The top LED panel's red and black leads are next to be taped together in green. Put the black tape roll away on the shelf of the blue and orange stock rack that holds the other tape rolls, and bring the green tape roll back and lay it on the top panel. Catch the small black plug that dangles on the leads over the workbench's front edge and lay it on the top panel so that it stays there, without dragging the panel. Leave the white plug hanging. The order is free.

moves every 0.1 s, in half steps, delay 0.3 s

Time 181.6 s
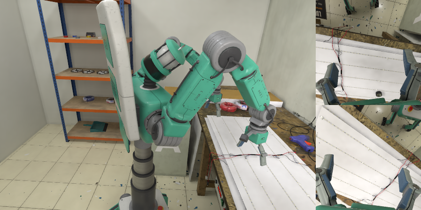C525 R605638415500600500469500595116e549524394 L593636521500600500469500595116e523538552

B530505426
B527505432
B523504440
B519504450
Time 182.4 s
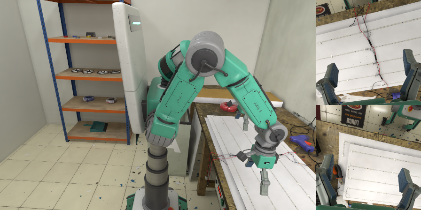C525 R593638381500600500507500600116e532524383 L623636483500600500507500600116e571538538

hold
hold
hold
hold
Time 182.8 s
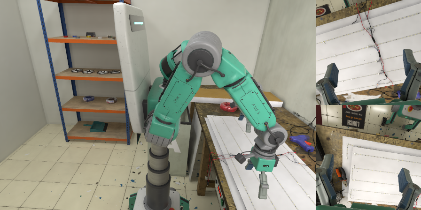C525 R592638379500600500510500599116e530524382 L624636480500600500510500599116e576538535

hold
hold
L505498507500498498500
L524502516501496494500e513510505
L549508529500494488500e526516517
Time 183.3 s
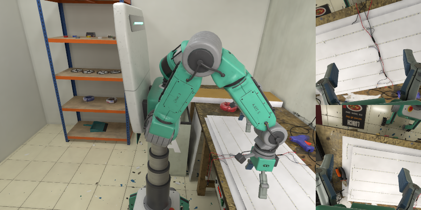C525 R592638379500600500510500599116e531524382 L624636480500600500510500599116e576538535

L575516546498490482500e534524528
L597522564500486478500e540530535
L612530580501482473500e547538544
L625534593500482467500e551544551
